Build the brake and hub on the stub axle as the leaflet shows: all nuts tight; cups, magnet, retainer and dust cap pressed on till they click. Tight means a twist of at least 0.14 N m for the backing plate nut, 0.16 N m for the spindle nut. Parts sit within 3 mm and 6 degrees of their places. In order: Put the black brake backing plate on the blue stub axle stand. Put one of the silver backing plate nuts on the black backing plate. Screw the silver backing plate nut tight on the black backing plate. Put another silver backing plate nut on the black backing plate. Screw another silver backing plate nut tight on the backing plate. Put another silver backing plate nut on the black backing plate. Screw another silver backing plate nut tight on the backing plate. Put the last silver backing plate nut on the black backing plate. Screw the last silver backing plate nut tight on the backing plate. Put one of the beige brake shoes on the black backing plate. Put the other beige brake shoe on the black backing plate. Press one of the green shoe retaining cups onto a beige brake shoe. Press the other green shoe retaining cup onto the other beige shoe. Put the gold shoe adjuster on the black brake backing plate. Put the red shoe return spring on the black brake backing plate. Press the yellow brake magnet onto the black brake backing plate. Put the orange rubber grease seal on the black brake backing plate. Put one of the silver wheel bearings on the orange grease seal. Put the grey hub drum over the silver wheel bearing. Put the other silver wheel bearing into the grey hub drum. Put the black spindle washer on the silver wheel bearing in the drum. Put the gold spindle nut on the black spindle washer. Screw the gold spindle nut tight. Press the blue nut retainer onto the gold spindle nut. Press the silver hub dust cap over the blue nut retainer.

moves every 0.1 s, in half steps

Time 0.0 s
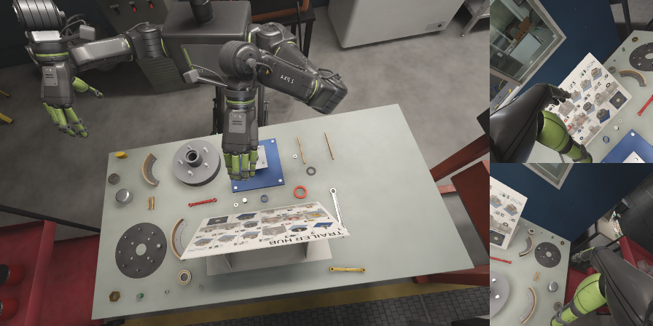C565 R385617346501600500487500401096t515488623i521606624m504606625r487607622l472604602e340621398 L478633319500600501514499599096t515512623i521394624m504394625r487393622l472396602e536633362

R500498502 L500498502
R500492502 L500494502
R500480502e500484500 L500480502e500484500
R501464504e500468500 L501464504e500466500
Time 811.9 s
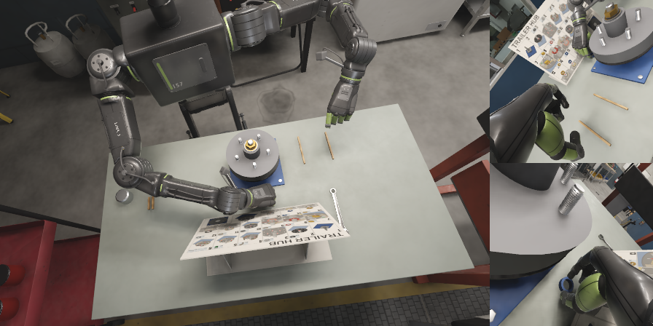C565 R490718315502600501593498538012t515526624i516564625m507543571r490540563l479539557e396658321 L550681372500600500539500592027t516482607i516424608m507457574r490460566l479461560e551642467

Rm500500497l501501498
Ri501488497m500500497r500500497l500500498
hold
Rm500500497r499500497l500500498
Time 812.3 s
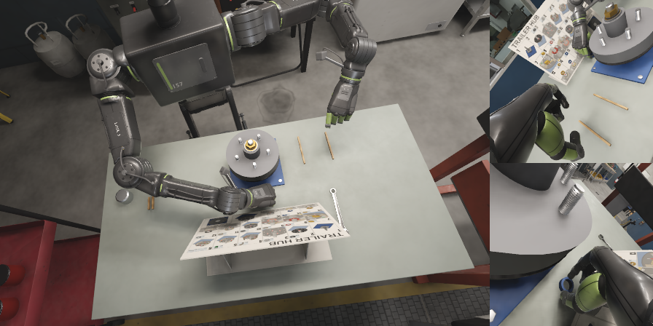C565 R490718315502600501593498538012t515526624i515564626m507544567r491540559l479539554e396658321 L550681372500600500539500592027t516482607i516424608m507457574r490460566l479461560e551642467

hold
Rm500500497r500501498l500501498
hold
hold
R498492501m500501499r499501499l500501499
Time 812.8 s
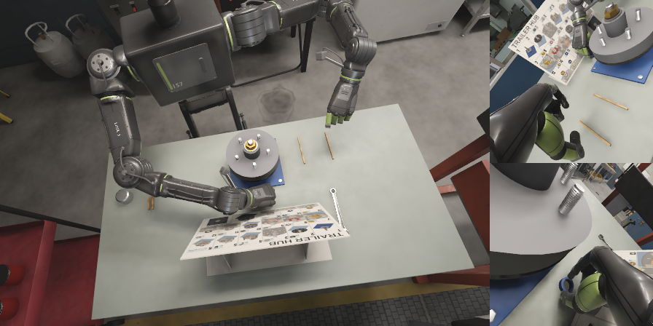C565 R490718315502600501593498538012t515526624i515564626m507544564r491541557l479540552e396658321 L550681372500600500539500592027t516482607i516424608m507457574r490460566l479461560e551642467

R498486501
R498480501
R498478501r500502499l500501500
R498474501
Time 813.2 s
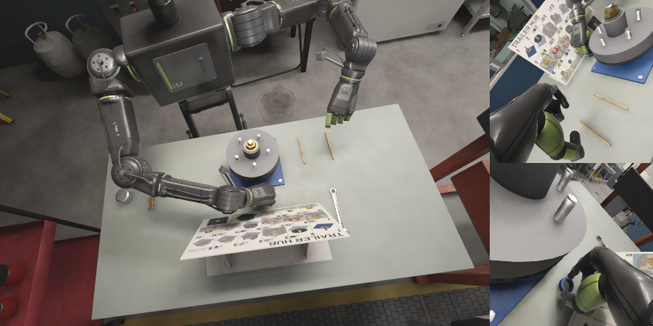C565 R490715315502600501593498538013t515526624i515564626m507545563r490542556l478542551e395656320 L550681372500600500539500592027t516482607i516424608m507457574r490460566l479461560e551642467

R498472501e502480492
R499468502
R499468502
R498480501
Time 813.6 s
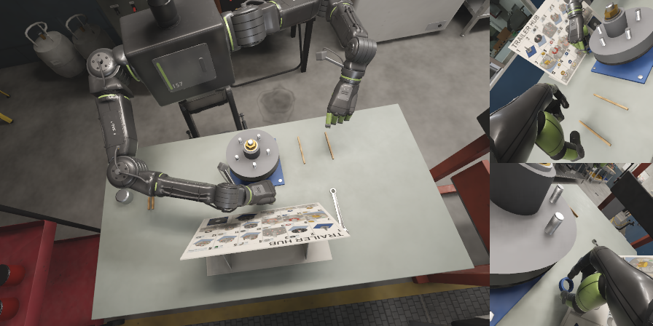C565 R490709315502600501593498538013t515526624i515564626m507545563r490543555l478542551e395653319 L550681372500600500539500592027t516482607i516424608m507457574r490460566l479461560e551641467

hold
hold
hold
R497468503500502500500t501515496i502485495
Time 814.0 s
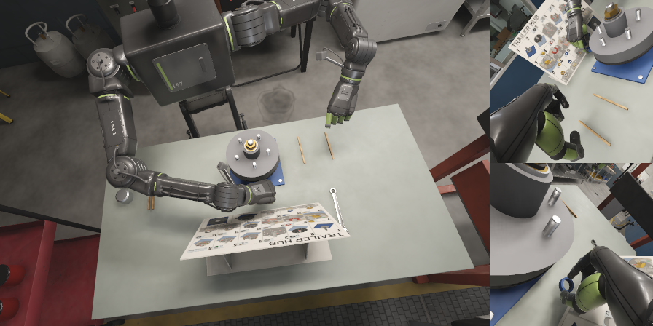C565 R490708315502600501593498538013t515526624i515564626m507545563r490543555l478542551e395652319 L550681372500600500539500592027t516482607i516424608m507457574r490460566l479461560e551641467

R496434505500508500500t502516496i503484495
R493404515500524500500
R491392531502542501500e468426480
R487392550504550499500e470414483
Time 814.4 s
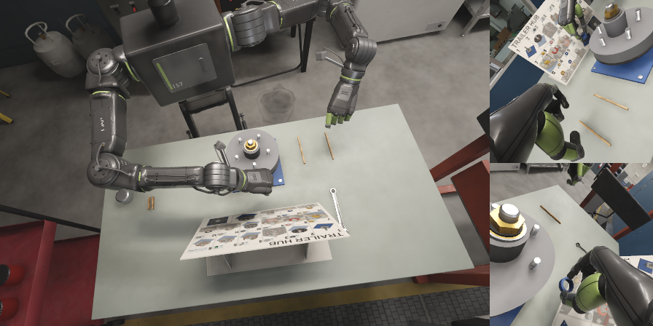C565 R489687319502600500599498516012t515526624i516563625m507545563r490543555l478542551e390641315 L550681372500600500539500592027t516482607i516424608m507457574r490460566l479461560e551642467

R482400568504552499500e478418489
R479412583504554499500e489434495
R477424591506552500500e508444500
R477432591506548500500e522444503 Le501500498
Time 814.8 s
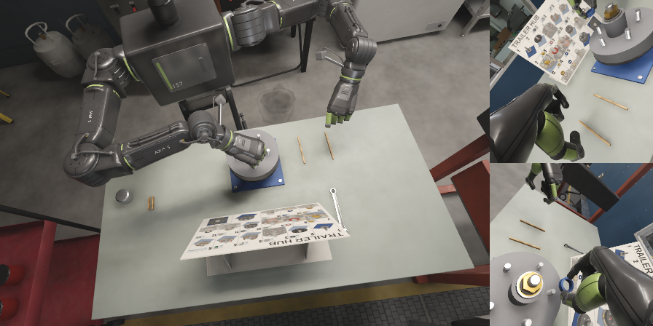C565 R484669337503600501597498477012t515526624i516563625m507545563r490543555l478542551e386626314 L550681372500600500539500592027t516482607i516424608m507457574r490460566l479461560e551641467

R479442583504542501500
R482472568504526501500
R487492548502510501500
R490502526
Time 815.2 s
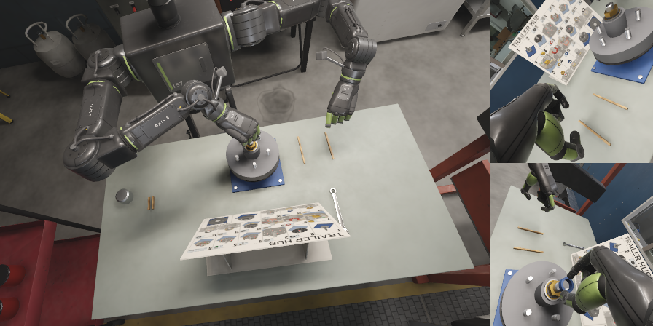C565 R481665349503600502592498462012t515526624i516563625m507545563r490543555l478542551e391619315 L550681372500600500539500592027t516482607i516424608m507457574r490460566l479461560e551642466

R495500509
hold
hold
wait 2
R497498503
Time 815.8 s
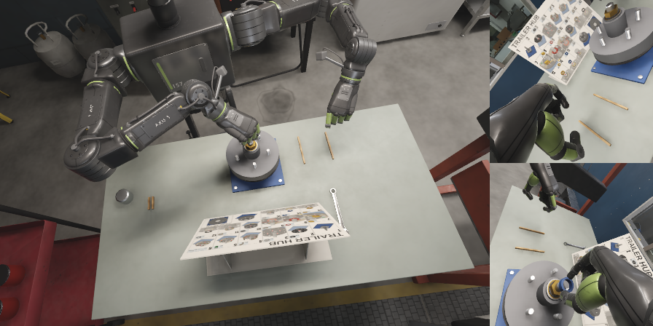C565 R481665349502600502592498462012t515526624i516563625m507545563r490543555l478542551e392619315 L550681372500600500539500592027t516482607i516424608m507457574r490460566l479461560e551642466

R497500503
hold
hold
hold
R499510502498500501500
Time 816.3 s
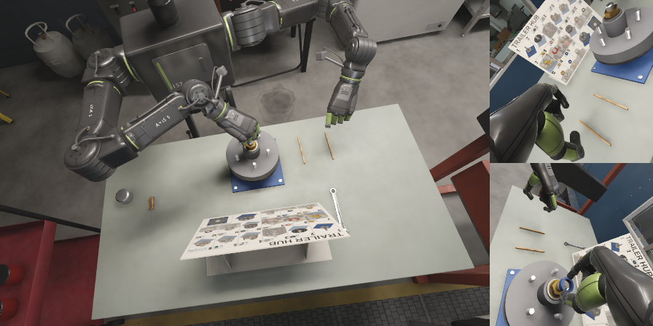C565 R481665350502600502592499462012t515526624i516563625m507545563r490543555l478542551e392619315 L550681372500600500539500592027t516482607i516424608m507457574r490460566l479461560e551642466

R500520500t503516496
R500520500498500501500
R498514501
R498508501
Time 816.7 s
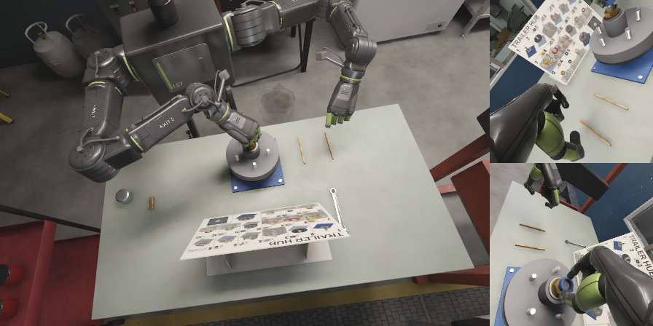C565 R481669349501600500593499462012t516526624i516563625m507545563r490543555l478542551e393621315 L550681372500600500539500592027t516482607i516424608m507457574r490460566l479461560e551642466

R497506503
R498504501
hold
R496502501
